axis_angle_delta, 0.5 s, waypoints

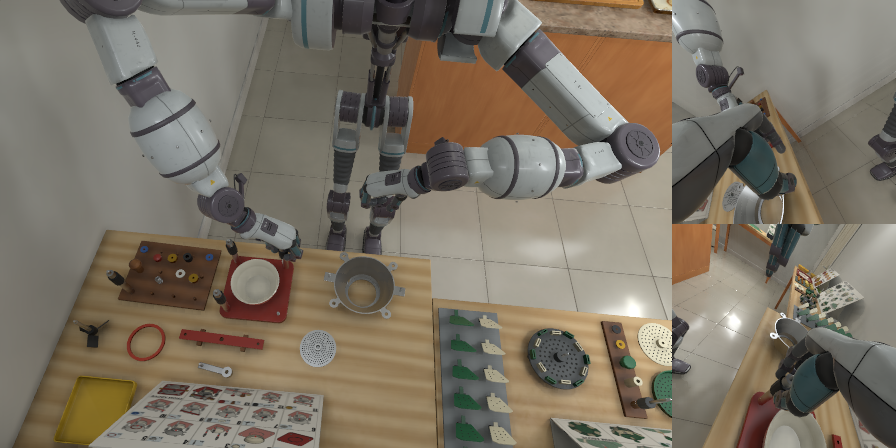R 533 -225 134, -1 1 -100, 17 99 1, 19, tips 21 38 153, 34 78 155, 9 77 154. L 416 24 225, -2 -2 -100, 2 100 -2, 23, tips 21 -28 153, 22 -88 154, 9 -54 93. Base. Camera 995 -63 1113, -50 -2 -87, -10 99 3

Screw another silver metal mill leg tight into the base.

right position: 0.0 0.1 -0.1; rotation: -0.01 0.01 -1.00 58.1; gripper: 0.1; thumb: 0.1 1.3 -0.4; index: -0.1 -0.7 -0.3; middle: 0.0 -0.5 -0.2
left position: -0.2 0.0 0.0; gripper: 2.3; thumb: 0.0 0.0 0.0; index: 0.0 0.0 0.0; middle: 0.0 0.0 0.0
base: 0.0 0.0 0.0
